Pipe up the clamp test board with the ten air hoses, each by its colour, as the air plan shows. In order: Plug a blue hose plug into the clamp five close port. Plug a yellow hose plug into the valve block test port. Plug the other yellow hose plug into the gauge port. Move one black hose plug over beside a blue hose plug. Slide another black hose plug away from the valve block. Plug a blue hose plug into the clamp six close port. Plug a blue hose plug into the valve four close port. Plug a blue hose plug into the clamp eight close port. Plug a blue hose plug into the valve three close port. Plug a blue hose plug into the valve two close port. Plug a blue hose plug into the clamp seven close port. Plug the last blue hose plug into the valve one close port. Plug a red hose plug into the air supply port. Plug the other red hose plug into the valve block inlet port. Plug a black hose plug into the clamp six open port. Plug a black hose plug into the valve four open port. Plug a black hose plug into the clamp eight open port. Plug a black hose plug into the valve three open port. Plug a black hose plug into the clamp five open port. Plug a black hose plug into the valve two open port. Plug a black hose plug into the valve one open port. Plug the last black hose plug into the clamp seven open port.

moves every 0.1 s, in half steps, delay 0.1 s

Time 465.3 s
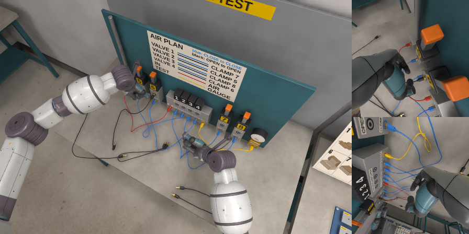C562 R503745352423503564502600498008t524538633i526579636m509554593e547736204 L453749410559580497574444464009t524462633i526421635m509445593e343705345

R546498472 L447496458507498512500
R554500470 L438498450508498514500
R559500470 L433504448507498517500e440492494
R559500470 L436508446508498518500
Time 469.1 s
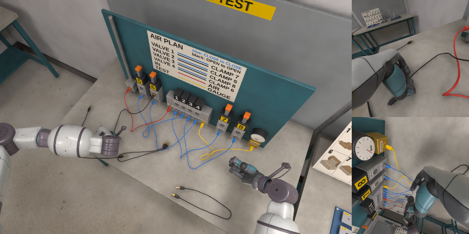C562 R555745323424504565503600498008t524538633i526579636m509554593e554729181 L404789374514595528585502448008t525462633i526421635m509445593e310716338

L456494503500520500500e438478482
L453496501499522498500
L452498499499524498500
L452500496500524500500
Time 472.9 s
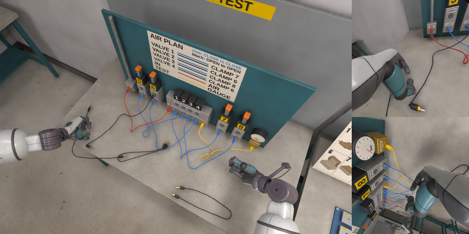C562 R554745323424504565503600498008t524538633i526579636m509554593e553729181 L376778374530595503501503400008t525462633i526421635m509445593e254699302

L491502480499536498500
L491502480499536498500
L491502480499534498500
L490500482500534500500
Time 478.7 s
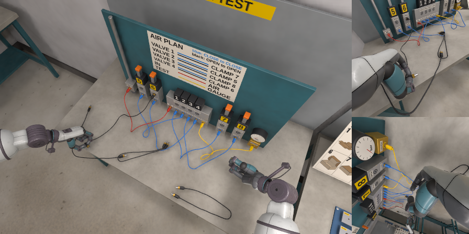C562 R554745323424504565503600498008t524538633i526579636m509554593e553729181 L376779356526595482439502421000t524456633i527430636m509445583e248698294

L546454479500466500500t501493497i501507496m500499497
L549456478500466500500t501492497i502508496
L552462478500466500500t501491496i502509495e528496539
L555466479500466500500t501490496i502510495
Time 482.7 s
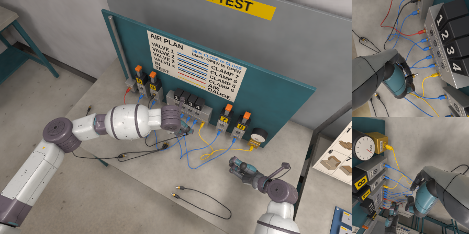C562 R555745323424504565503600498008t524538633i526579636m509554593e554729181 L512756365568573493568433470000t525456633i528430636m509444578e384708338

L517504552504512495500
L511500537504508495500
L504500520
Lt502492496i501510494
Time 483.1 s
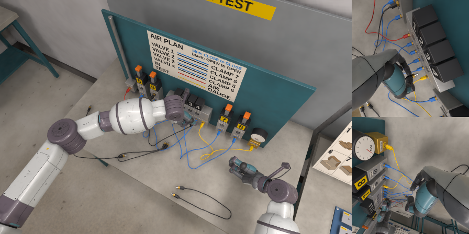C562 R555745323424504565503600498008t524538633i526579636m509554593e554729181 L516756375570571488564432464000t525456633i528430636m509444578e387708337

Lt501495498i500507496
Lt501496498i500506496
Li501506497
L502500504
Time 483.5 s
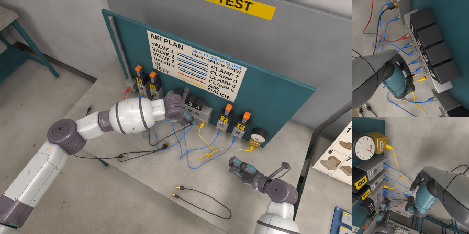C562 R554745323424504565503600498008t524538633i526579636m509554593e554729181 L516756375570571489563432463000t525456633i527430636m509444578e387708338

L506498511496500502500i501505497
L509496516495500503500
L511496519493498504500
L508498518495498503500
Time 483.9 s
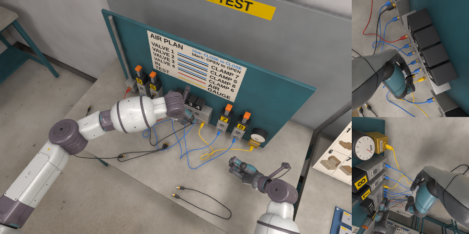C562 R554745323424504565503600498008t524538633i526579636m509554593e554729181 L517756377569571487564432465000t525456633i527430636m509444578e391707336

hold
hold
hold
hold
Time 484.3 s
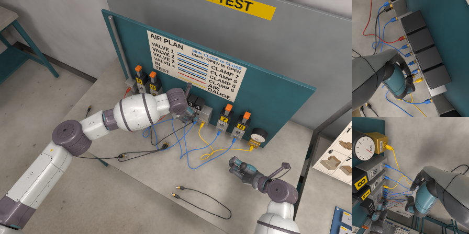C562 R554745323424504565503600498008t524538633i526579636m509554593e554729181 L518756379568572486565432467000t525456633i527430636m509444578e392706335

L502502504
L504504507
L503504510
L503500510
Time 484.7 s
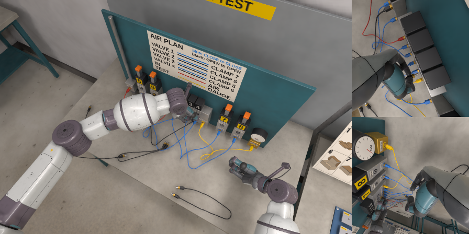C562 R555745323424504565503600498008t524538633i526579636m509554593e554729181 L518756380568572486565432467000t525456633i527430636m509444578e393706335

L504500507
L506500506
L504502507
L505500509
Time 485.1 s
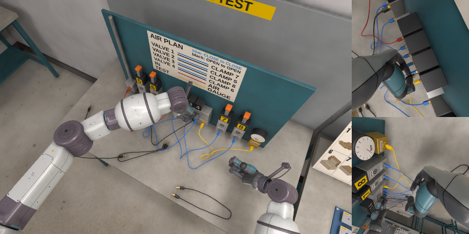C562 R554745323424504565503600498008t524538633i526579636m509554593e554729181 L519756381568572486565432467000t525456633i527430636m509444578e395706334

hold
hold
Lt501494498i501506497
Lt502493497i502507496
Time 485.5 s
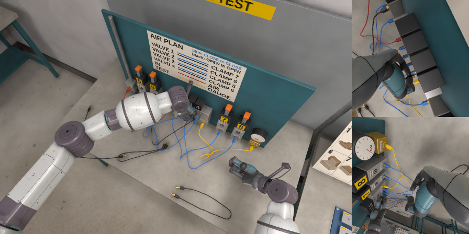C562 R554744323424504565503600498008t524538633i526579636m509554593e554729181 L519756382568572486565432467000t524456633i527430636m509444578e396706334

Lt502490496i502510495m500500501
L502500504500498500500t503484493i503515491m500500502
L502502504504496498500t504478488i504521486m500500501
L503502505505494497500
L502502508t504478488m500500499
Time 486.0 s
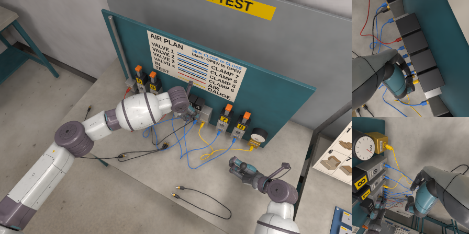C562 R554744323424504565503600498008t524538633i526579636m509554593e554729181 L520756382569571489565432467000t525456634i527430636m509444580e395706334

L504500511502496499500
L505500513
L504500511
L503500510
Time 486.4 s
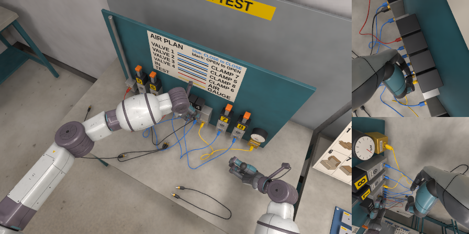C562 R554744323424504565503600498008t524538633i526579636m509554593e554729181 L520756383570571491565432467000t524455633i527430636m509444579e396706334

hold
hold
L504500511
L505500513e511488496
L508500514
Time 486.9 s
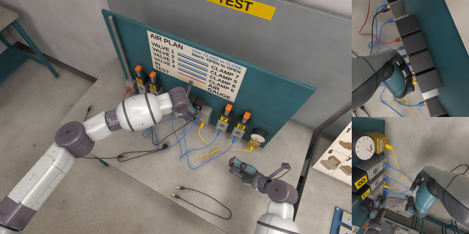C562 R554744323424504565503600498008t524538633i526579636m509554593e554729181 L521756384570571491565432467000t524455633i527429636m509444579e397706334

L508498514
L508500514
L509500516t504479488
L509500516
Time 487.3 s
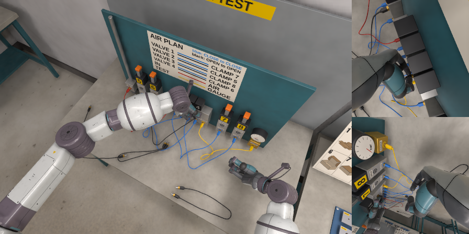C562 R554744323424504565504600498008t524538633i526579636m509554593e554728181 L521756384570571491565432468000t523455633i527429636m509444579e398705333

hold
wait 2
L507500508
L505500504
L502500499
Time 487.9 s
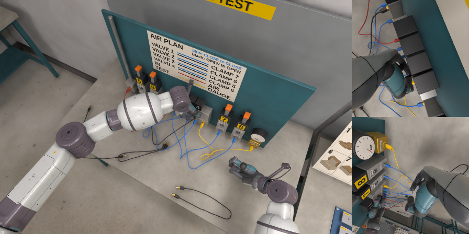C562 R554744323424504565504600498008t524538633i526579636m509554593e554728181 L521756385570571491565432468000t522454633i527429637m509444579e398705333

L498500496500502500500
hold
Lt504481489i504521487
Lt504483490i504519488m500500499
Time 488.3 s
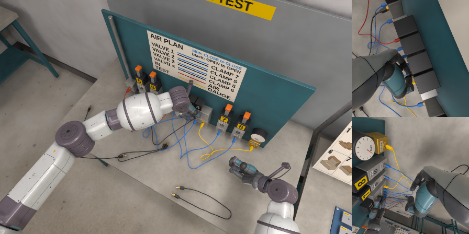C562 R555745323424504565503600498008t524538633i526579636m509554593e554728181 L521756384570571491565432467000t523455633i527429637m509444579e397705334

Lt503486493i503515491
Lt503489494i503513493
Lt500496498i500505498
Lt498500500i497500500m500500501
Lt499501500i499499500
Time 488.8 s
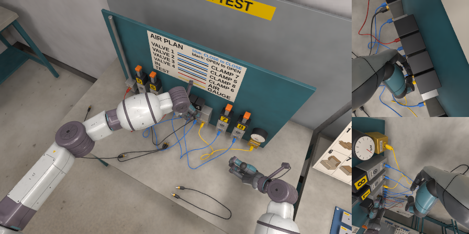C562 R554745323424504565503600498008t524538633i526579636m509554593e554728181 L521756384570571491565432467000t523455633i528429637m509444578e397705333

Lt500501500i499499500
Lt500502500i499499500
Lt500504500i499497499
Lt501507500i499492499m500501504
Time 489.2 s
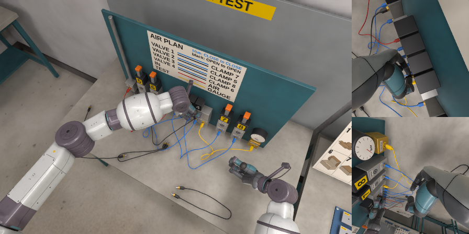C562 R554745323424504565503600498008t524538633i526579636m509554593e554728181 L521756384570571491565432467001t522457633i527427637m509444579e397705334

Li499492498m500501508
Lt501503500i499496499m500502509
L500500500m500500508
Li500502500m500500506
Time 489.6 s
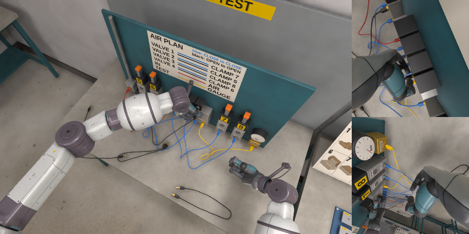C562 R554745323424504565503600498008t524538633i526579636m509554593e554728181 L521756384570571491565432467009t523462633i526420635m509446589e397705333

hold
Lt501500500i500501500
Lm500500501
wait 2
L491490500
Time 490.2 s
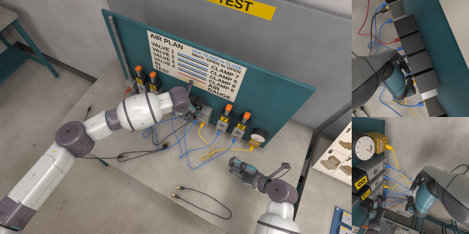C562 R554745323424504565503600498008t524538633i526579636m509554593e554728181 L521756384570571491565432467008t524462633i526421635m509446593e397705333

L481482499
L470474491
L466474480
L463474475
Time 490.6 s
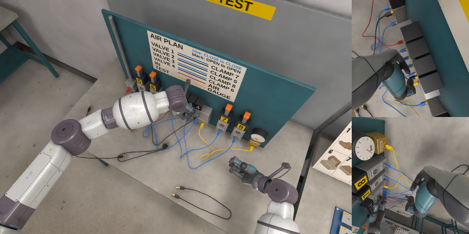C562 R554745323424504565503600498008t524538633i526579636m509554593e554728181 L516752382570571491565432467008t524462633i526421635m509446593e390704336

L462480473e452492520
L474488482
hold
hold
